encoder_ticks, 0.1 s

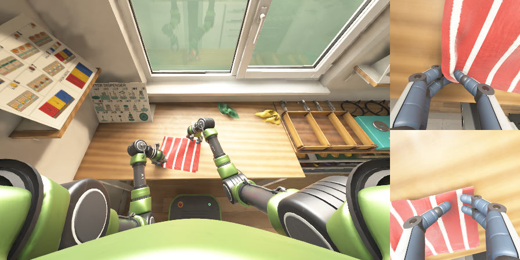R joints -21 11 88 -149 77 -56, 524 1 823, 0 -3 -100, -25 -97 3, 17, tips 0 -16 142, 12 18 145, -12 19 145. L joints 14 -13 111 -140 106 -95, 371 221 805, 0 0 -100, -1 -100 0, 0, tips 0 5 147, 12 -14 146, -12 -10 146. Torso joints 648. Base. Head 0 58. Camera 102 1 1640, 53 0 -85, 0 -100 0
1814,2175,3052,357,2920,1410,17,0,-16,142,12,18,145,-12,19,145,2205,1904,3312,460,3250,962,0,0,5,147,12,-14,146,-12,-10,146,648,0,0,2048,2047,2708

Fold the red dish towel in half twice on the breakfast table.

1793,2137,3119,348,2969,1408,29,0,-24,146,12,23,146,-12,23,146,2205,1903,3313,461,3250,962,0,0,-26,125,12,9,136,-12,12,135,648,0,0,2048,2047,2708
